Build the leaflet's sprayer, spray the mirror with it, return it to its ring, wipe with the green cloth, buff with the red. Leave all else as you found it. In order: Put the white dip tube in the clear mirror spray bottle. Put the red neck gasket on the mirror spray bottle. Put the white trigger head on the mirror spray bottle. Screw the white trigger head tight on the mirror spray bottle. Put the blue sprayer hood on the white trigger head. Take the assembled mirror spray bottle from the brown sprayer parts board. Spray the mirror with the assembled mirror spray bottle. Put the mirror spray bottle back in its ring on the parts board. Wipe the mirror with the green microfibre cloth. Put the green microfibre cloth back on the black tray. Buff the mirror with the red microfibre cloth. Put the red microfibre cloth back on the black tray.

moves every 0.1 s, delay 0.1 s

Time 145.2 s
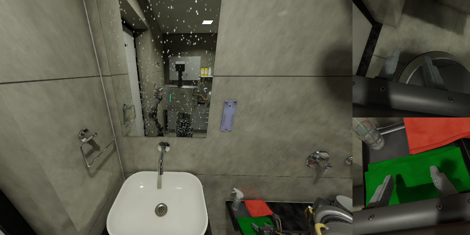C522 R628724357499571570600500501068e622613304 L434740255496585553600500507044e404645176 E476522

R500512504
R500510503
hold
R500504501500500500490
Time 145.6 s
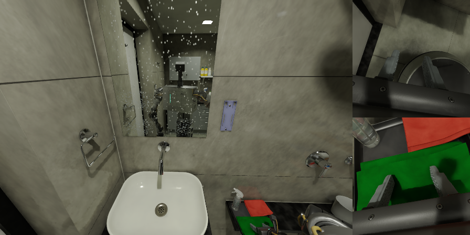C522 R628727359500571571600500501068e620617304 L435740255496585553600500507044e404645177 E476522

R500505501499500500490
R500504500499500500490
R499504499499500500495
hold
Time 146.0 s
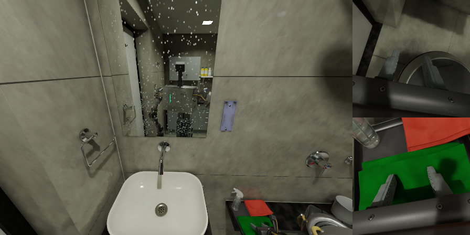C522 R628727359500570571600500500059e619617304 L435740255496585553600500507044e404645177 E476522

hold
R500504499499500501490
R500504499499500501490
R499505499499500500495
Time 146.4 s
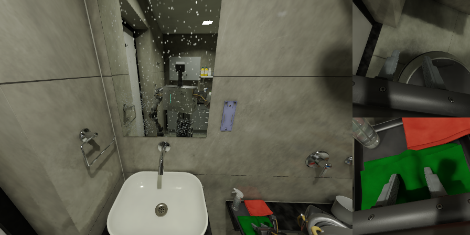C522 R628727360499570571600501500045e619617303 L435740255496585553600500507044e404645177 E476522

hold
R499504499499500500490
R499504499499500500490
R500505499499500500493
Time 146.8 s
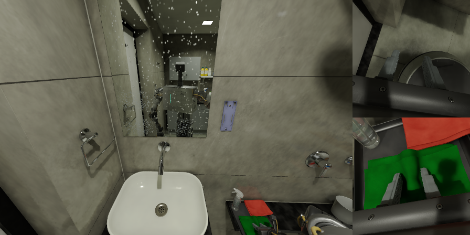C522 R628727360500570571600500500033e619617304 L435740255496585553600500507044e404645177 E476522

hold
R500504499498500500490
R500505499498500500490
R499505500499499500490
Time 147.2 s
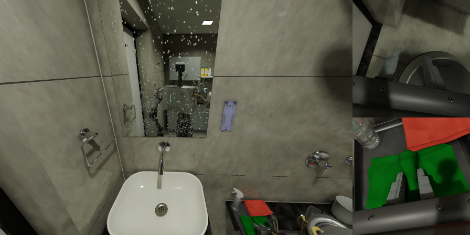C522 R628727360500570571600500500023e619617304 L435740255496585553600500507044e404645177 E476522

hold
R499505499499500500490
R500505499499500500490
R500505499498500501491
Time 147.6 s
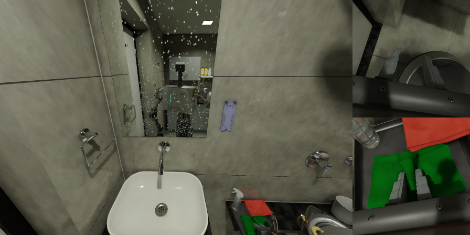C522 R628727360500570572600500500017e619617304 L435740255496585553600500507044e404645177 E476522

R499505499498500501491
R499503499499500500492
R499495499
R500486500
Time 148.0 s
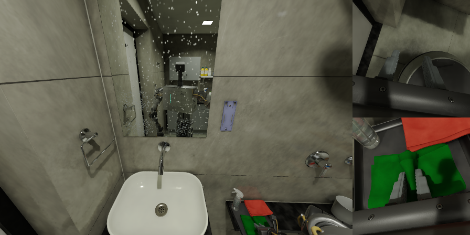C522 R628727359500570571600500500017e620616304 L435740255496585553600500507044e404645177 E476522

R500479500
R500474499
R500470494e516470506
R500467489
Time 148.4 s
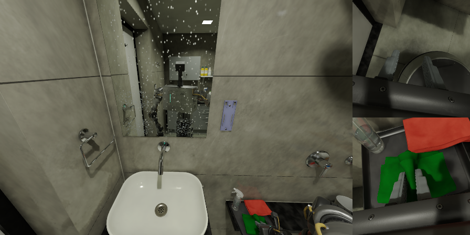C522 R628718358501571571600500499017e627604306 L434740255496585553600500507044e404645176 E476522

R500465486
R500468487500499501500
R500479492
hold
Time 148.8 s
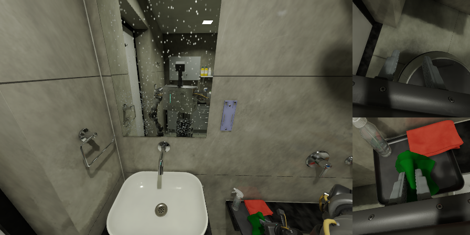C522 R628704353500571571600500500017e634592305 L434740255496585553600500507044e404645176 E476522

hold
hold
hold
hold
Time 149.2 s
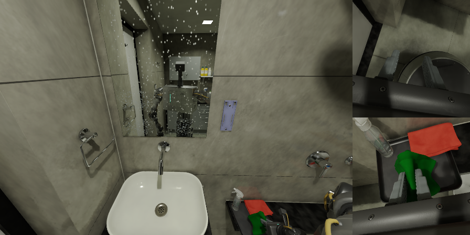C522 R628703353500571571600501500017e634592305 L434740255496585553600500507044e404645176 E476522

hold
hold
R500499500
R500496500e499496501 L500496500e500496501
